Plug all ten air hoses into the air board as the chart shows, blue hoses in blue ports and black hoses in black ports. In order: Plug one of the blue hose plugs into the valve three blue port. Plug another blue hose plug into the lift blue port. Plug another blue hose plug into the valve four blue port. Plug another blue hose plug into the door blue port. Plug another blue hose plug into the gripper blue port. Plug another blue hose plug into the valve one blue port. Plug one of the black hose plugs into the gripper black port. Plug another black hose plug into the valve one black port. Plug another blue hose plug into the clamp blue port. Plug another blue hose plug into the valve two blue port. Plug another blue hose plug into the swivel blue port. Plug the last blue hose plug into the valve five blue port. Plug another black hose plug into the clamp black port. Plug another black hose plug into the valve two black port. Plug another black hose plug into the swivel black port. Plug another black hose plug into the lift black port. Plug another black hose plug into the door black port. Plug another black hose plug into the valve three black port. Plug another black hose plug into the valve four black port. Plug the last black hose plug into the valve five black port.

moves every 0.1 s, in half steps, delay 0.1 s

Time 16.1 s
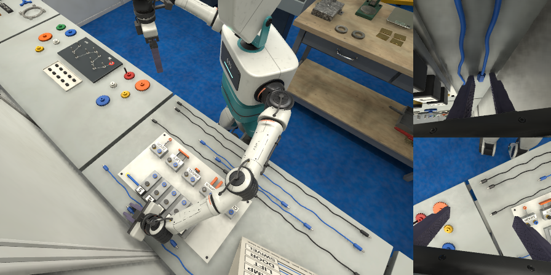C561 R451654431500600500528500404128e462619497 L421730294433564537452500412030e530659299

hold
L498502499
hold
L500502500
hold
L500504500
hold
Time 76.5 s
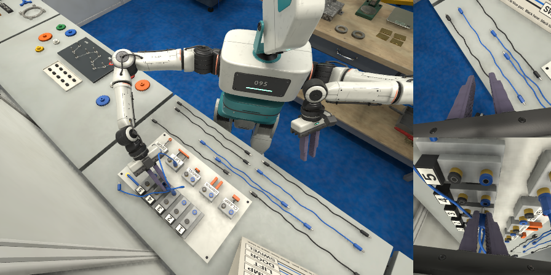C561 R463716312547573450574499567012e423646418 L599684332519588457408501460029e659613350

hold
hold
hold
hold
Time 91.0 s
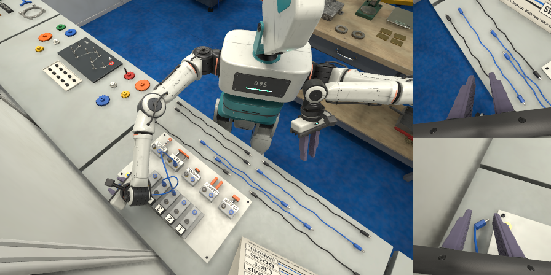C561 R406721317438570535549500587043e455649365 L599684332519588457408501460029e659613351

R500502500
hold
hold
R499506502
R496512505
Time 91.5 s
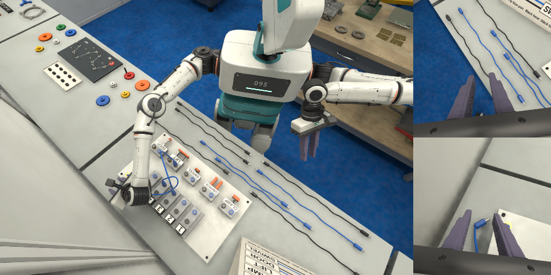C561 R406721317438571535549500587043e455649365 L599684332519588457408501460029e659613351

R490522506e490522506
R488530507 Le500498500
R487530509
R489522508
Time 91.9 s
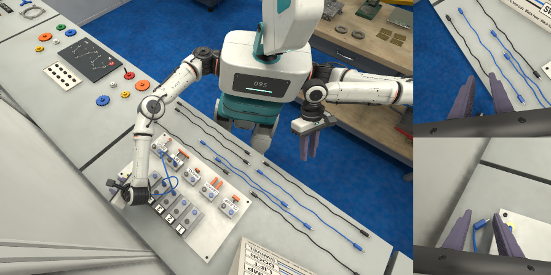C561 R404726319438571535549500587043e454653365 L598683332519588457408501460029e659613351

R495518506
R497510501500500500496
R498510499
R496510498498500499491
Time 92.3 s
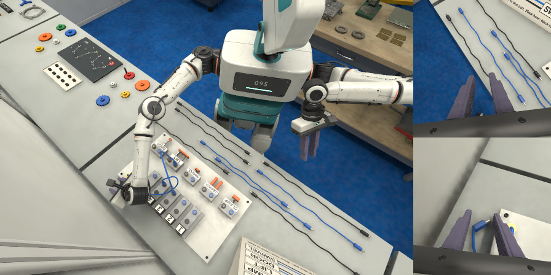C561 R403729320438570535550500587043e454654366 L599684332519588457408500460029e659613351

R494510495
R494502495500500500495
R500498496500500500500
R500498496500500500495
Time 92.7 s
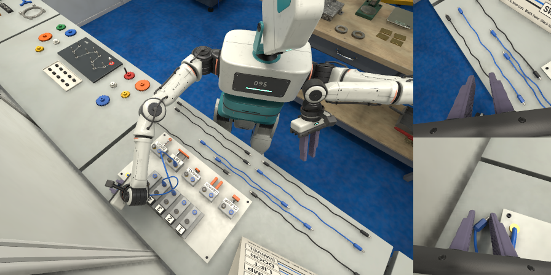C561 R402730319439571535550500587029e454655365 L598684332519588457408501460029e659613351

R498500495
R500500496500500500495
R500500496
hold
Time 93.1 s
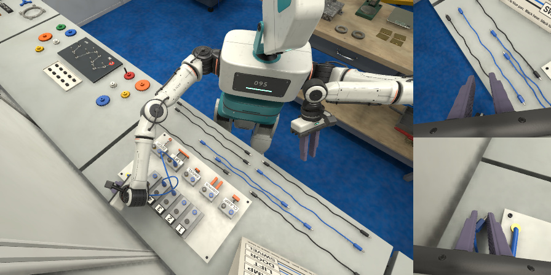C561 R402730318439571535550500587020e455656364 L599683332519588457408501460029e659613351

R499500497
hold
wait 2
R500502500500500500490
R500502500500500500490
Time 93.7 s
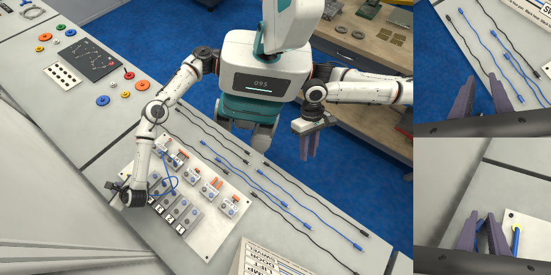C561 R402730318439571535550500587020e456657364 L599684332519588457408501460029e659613351

R500502500500500500490
hold
R500502500498500499494
R503506499
hold
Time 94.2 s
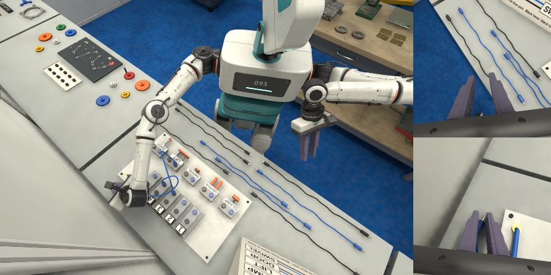C561 R402729318438570535550501587015e456656364 L599684332519588457408501460029e659613351

hold
R500500500500500500508
hold
hold
hold
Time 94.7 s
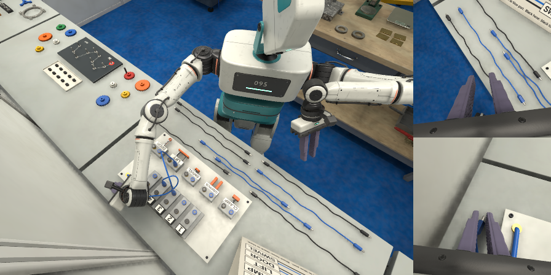C561 R402729318438570535550501587015e456656364 L599684332519588457408501460029e659613351

R498502499500500500515
hold
R500500500
hold
hold
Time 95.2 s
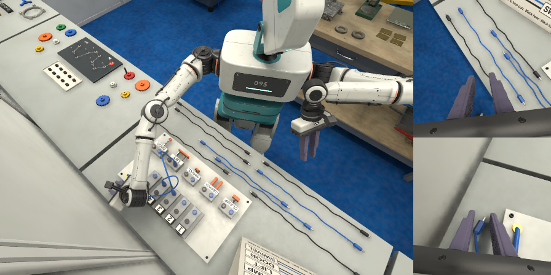C561 R402729318438571535550501587030e456656364 L599684332519588457408501460029e659613351

hold
R504500497497502501500
R507498495492504503500
R511494492486504506500
R510492494484506510500
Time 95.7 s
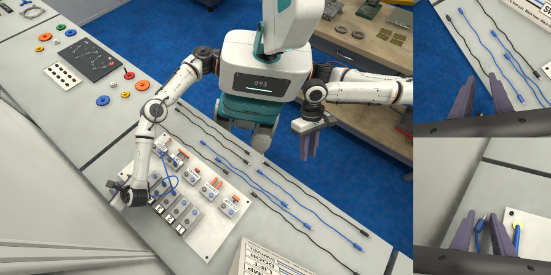C561 R403729317438571533551505586030e455656364 L599684332519588457408501460029e659613351

R510492494485506508500
R506496496488504506500
hold
R500500500
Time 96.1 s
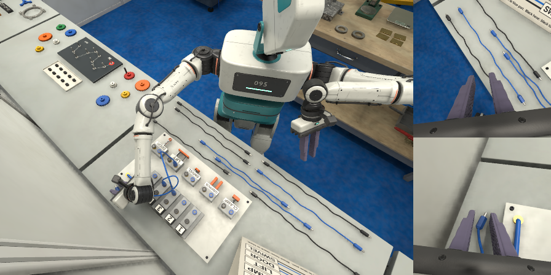C561 R404728316435570528553517583030e452652367 L599684332519588457408501460029e659613351

hold
hold
R500504500499502502500
R501506498499506502503
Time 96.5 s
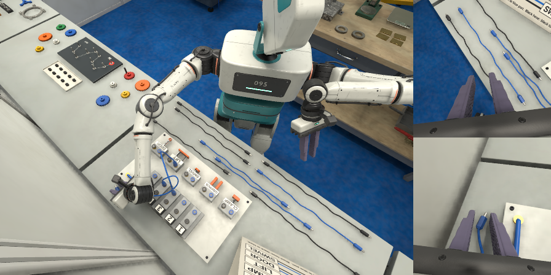C561 R404728316435570528554517583030e452652367 L599684332519588457408501460029e659613351

R501508498502508501500
R502508496500510500497
R501508498499508502500
R503506499499506502500
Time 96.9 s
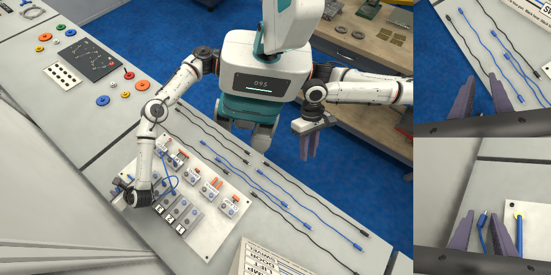C561 R405729315436570532559518579031e456655364 L599684332519588457408501460029e659613351

R503504499
hold
hold
R503506499501500498473
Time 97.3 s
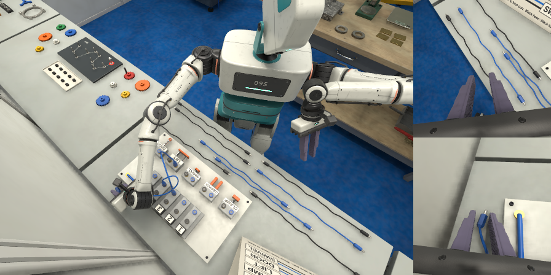C561 R405729315436569534560518578027e458657363 L599684332519588457408501460029e659613351

hold
hold
hold
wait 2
R500496500
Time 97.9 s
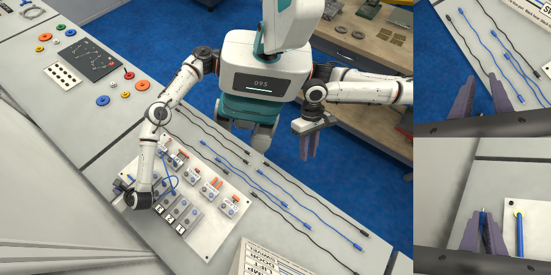C561 R405730315436569534560517578013e459658362 L599684332519588457408501460029e659613351

R500488500
R499472502
R500458504498500499500
R498446508496500498500
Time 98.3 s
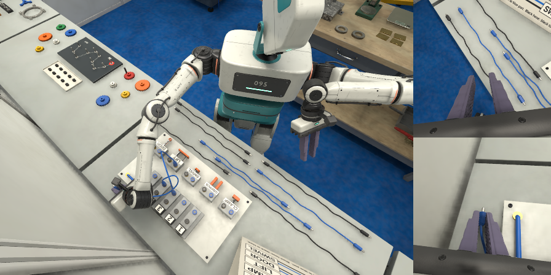C561 R405726315436570533560518578013e457655363 L599684332519588457408501460029e659613351

R495440515495500496500
R493434519493500492500
R490430520492500489500
R490430520490500488500
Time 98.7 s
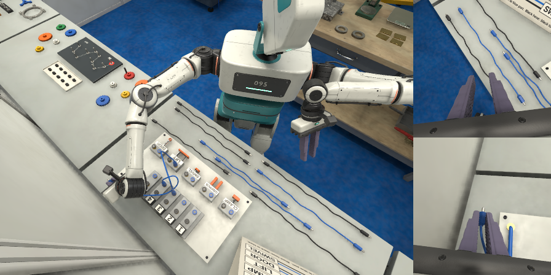C561 R403710319440575529561519577013e446641373 L599684332519588457408501460029e659613351

R492430521490500488500
R490426524490500488500
R490424526491500487500
R490426524489500486500
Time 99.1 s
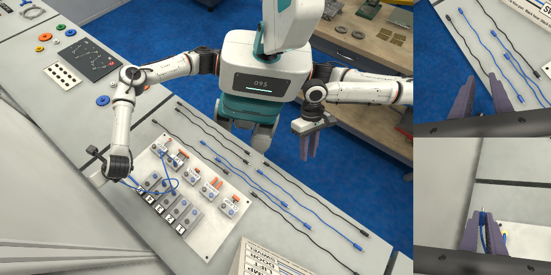C561 R401693324447582522562520576013e438632385 L599684332519588457408501460029e659613351

R494428526488500488500
R498428528488500488500e482470551
R501428530487500485500
R507430532486500482500
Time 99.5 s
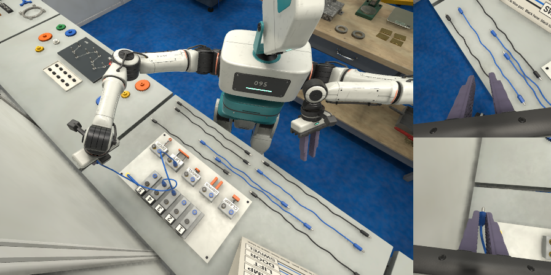C561 R401679329455588514563521574013e435627393 L599684332519588457408501460029e659613351

R510432534486500482500
R513434537485500481500
R516438541483500481500
R521448544482500478500
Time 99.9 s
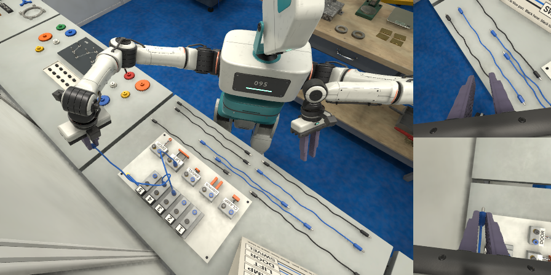C561 R403664337468595502566521572013e431624405 L599684332519588457408501460029e659613351

R527458544481500475500
R535468543480500473500
R542480542480500473500
R547496541481500471500
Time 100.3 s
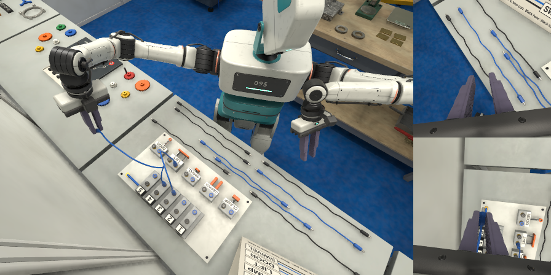C561 R411655348489598485570519569013e426629421 L599684332519588457408501460029e659613351

R551510541481500471500
R557524539479498470500
R559536535481498471500
R556548527483500472500
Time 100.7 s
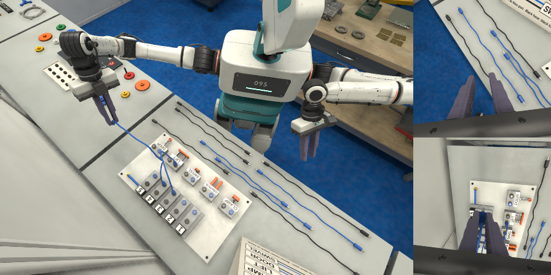C561 R422658356507595471573515567013e423639432 L599684332519588457408501460029e659613351

R551558518484500472500
R548564512485498475500
R543566508486498478500e515570547
R541568502487498480500
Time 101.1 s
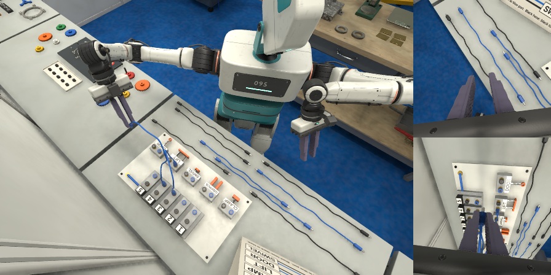C561 R433671360525588460575509566013e424655445 L599684332519588457408501460029e659613351

R541572498487498480500
R538574499489500481500e526556542
R534574499490500484500
R529572496490498484500e528548534
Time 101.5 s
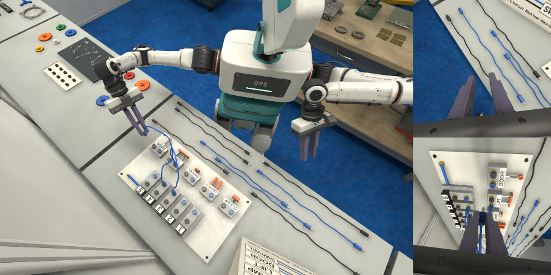C561 R442687359537580452575505566013e429669455 L599683332519588457408501460029e659613351

R524572496492498485500
R521568494493500488500
R518562495494500490500e522530519
R511554496496500494500
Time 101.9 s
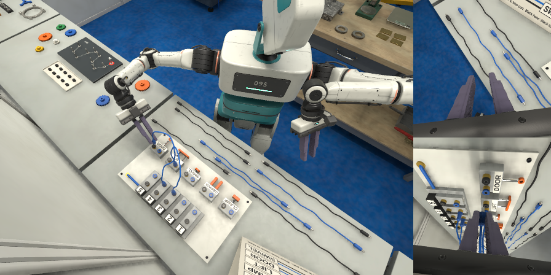C561 R447704358546572448575500566013e436679462 L599684332519588457408501460029e659613351

R505544498497500496500
R501532498
R500518500
R499508502e504506500
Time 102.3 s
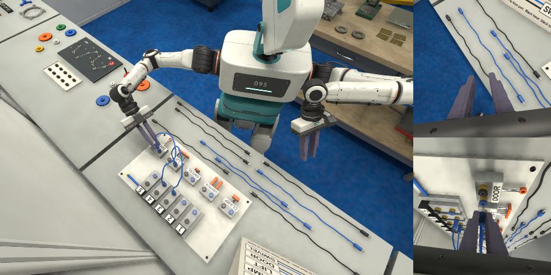C561 R448712358547570447575500566013e438681464 L599683332519588457408501460029e659613351

hold
hold
hold
hold
R502500496
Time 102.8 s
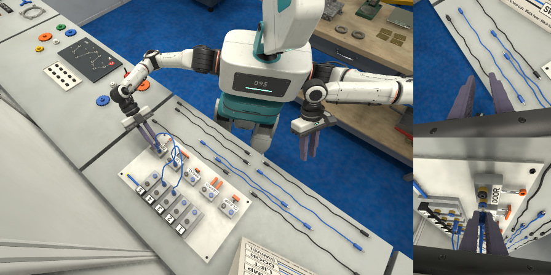C561 R448712358547570447575500566013e438682464 L599684332519588457408501460029e659613351

R501502494
R500502496
R502504496
R501504498
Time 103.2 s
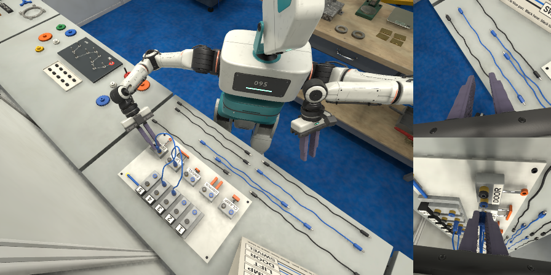C561 R448712357547570447575500566013e438681463 L599684332519588457408501460029e659613351

R500506500
R500506500
R500506500
R500504500
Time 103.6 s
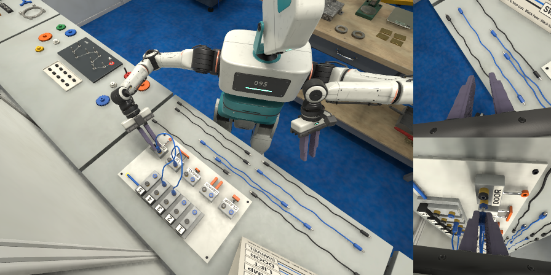C561 R448714357547570447575500566013e438681464 L599684332519588457408501460029e659613351

R500504500
R500504500
R497506501
R497506501
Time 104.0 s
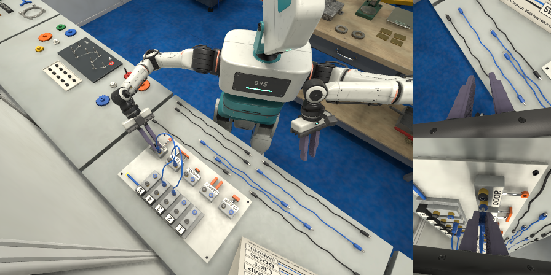C561 R449714357548570447575500566013e438681464 L599684332519588457408501460029e659613351

R497506501
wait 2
R497506501
R497508501
R497510501
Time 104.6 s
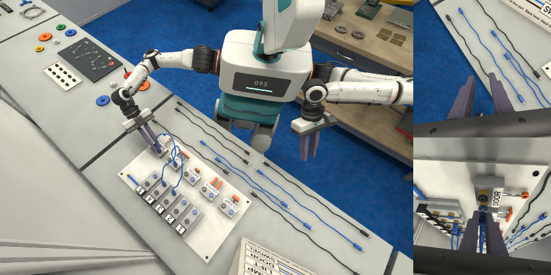C561 R449715357548570446575500567013e438681464 L599684332519588457408501460029e659613351

R497510501
R497510501
R498512499
R498512499
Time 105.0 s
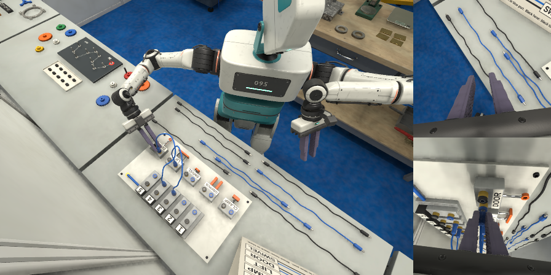C561 R449715357548569446575500567013e438682464 L599684332519588457408501460029e659613351

R498514499e501506498
R498516499
R498516499
R498518499
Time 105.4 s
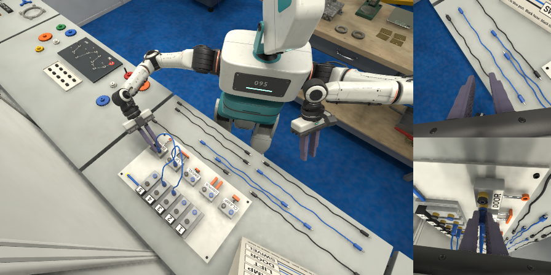C561 R449716357548569446575500567013e438682464 L599684332519588457408501460029e659613351

R498516499
R498514499
R499516497
R499518497
hold
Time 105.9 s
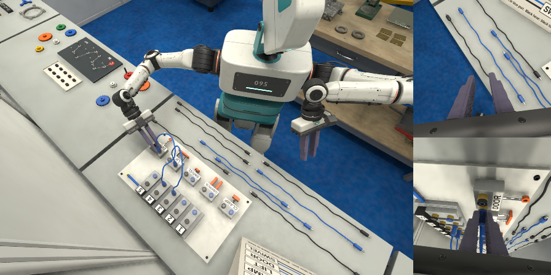C561 R449717357548569446575500567013e438682464 L599683332519588457408500460029e659613351

hold
R499510497
R497504496
R497496496
R497490496
hold
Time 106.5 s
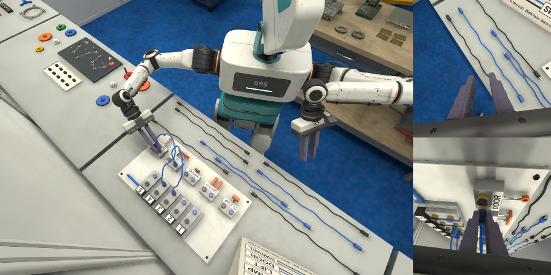C561 R449717357548570447575499567013e438682464 L599684332519588457408501460029e659613351

hold
hold
R500500500500500500500
hold
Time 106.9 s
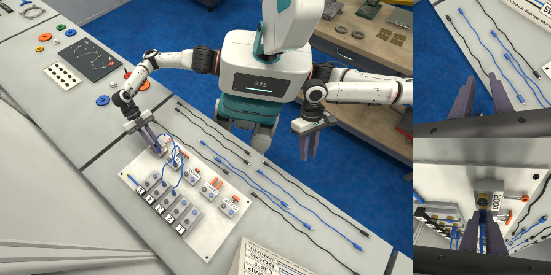C561 R449717357548571448574499567013e437681463 L598683332519588457408501460029e659613351

hold
hold
R500500500500500500515
hold
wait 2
